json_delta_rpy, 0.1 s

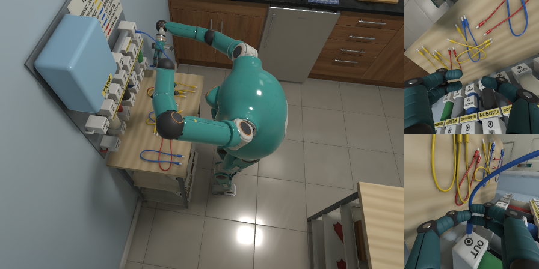R 523 -290 968, 1 82 -57, -13 57 81, 0, tips 0 -10 131, 12 5 133, -12 5 132. L 395 28 1132, 21 -15 -97, 58 82 0, 30, tips 0 25 129, 12 -23 130, -12 -23 131. Base. Camera 95 749 2109, 7 -48 -88, -99 -15 0

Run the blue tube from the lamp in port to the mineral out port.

{"right": {"position": {"x": 1.2, "y": 0.2, "z": 0.3}, "rotation": {"roll": 0.0, "pitch": -0.2, "yaw": 0.1}}}
